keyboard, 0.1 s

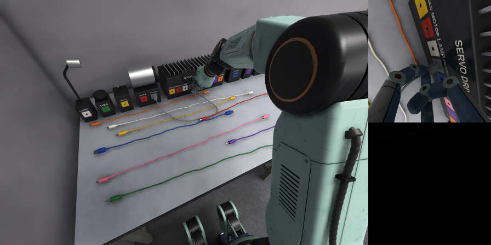R 52 408 597, -33 82 46, 41 -31 86, 13, tips 0 -13 147, -18 -10 95, -10 -2 143. Base. Camera 466, 0 75 67, 100 0 0

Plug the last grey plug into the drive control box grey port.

> s2 x13
